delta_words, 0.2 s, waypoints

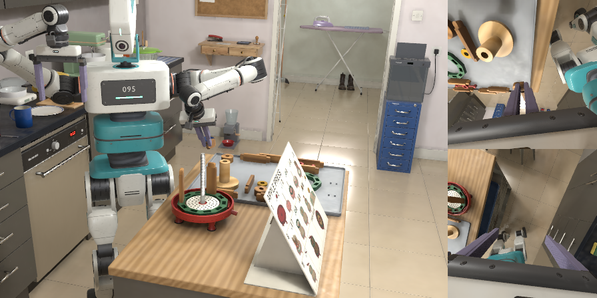R -512 418 1554, 0 100 0, -100 0 7, 128. L -52 653 1798, 22 84 49, -97 16 16, 11. Base. Camera 1679, 1 35 94, 100 -2 0

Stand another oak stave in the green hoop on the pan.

R right 0 L left 10 up 38 near 45 tipnear 10 ccw 3 tipright 3 close 11
